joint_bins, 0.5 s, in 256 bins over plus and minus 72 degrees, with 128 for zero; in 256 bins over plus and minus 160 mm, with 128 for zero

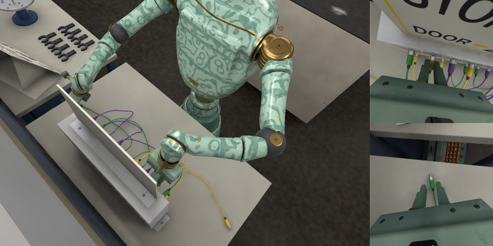R joints 51 29 -50 67 61 -112 132, 560 -356 52, 14 -41 -90, -94 -34 1, 24. L joints 76 39 -78 90 84 -90 79, 584 219 177, 41 1 -91, 1 -100 0, 13. Torso joints 424. Base. Camera 717 385 982, -41 -28 -87, -69 72 9

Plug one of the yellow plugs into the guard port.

128 129 128 129 128 127 129 57 128 129 128 131 127 127 131 0 128 128 128 128
